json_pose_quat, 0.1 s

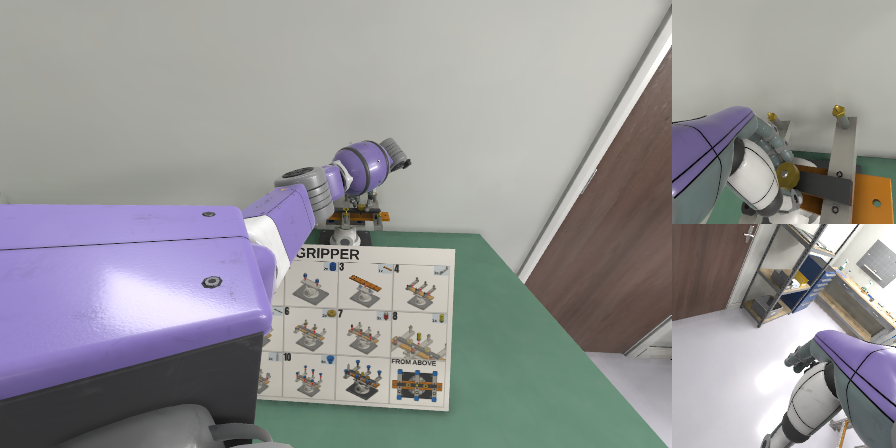R 380 -438 476, 0 0 -100, 98 -18 0, 96, tips 15 -12 123, 21 106 124, 4 106 125, -13 107 122. L 517 653 169, 0 2 -100, 17 -98 -2, 34, tips 15 -22 124, 24 -71 126, 6 -71 125, -10 -40 66. Base. Head 63 32. Camera 127 80 516, 39 76 -52, 89 -45 0
{"right": {"position": [0.380, -0.438, 0.476], "rotation": [0.001, 0.767, 0.642, -0.001], "gripper": 0.096, "thumb": [0.015, -0.012, 0.123], "index": [0.021, 0.106, 0.124], "middle": [0.004, 0.106, 0.125], "ring": [-0.013, 0.107, 0.122]}, "left": {"position": [0.517, 0.653, 0.169], "rotation": [0.010, -0.996, -0.087, -0.001], "gripper": 0.034, "thumb": [0.015, -0.022, 0.124], "index": [0.024, -0.071, 0.126], "middle": [0.006, -0.071, 0.125], "ring": [-0.010, -0.040, 0.066]}, "base": [0.000, 0.000, 0.000], "head": [1.101, 0.550]}

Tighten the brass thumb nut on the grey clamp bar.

{"right": {"position": [0.380, -0.438, 0.475], "rotation": [0.000, 0.767, 0.642, -0.001]}, "left": {"position": [0.516, 0.652, 0.168], "rotation": [0.012, -0.991, -0.133, 0.003]}, "head": [1.099, 0.550]}
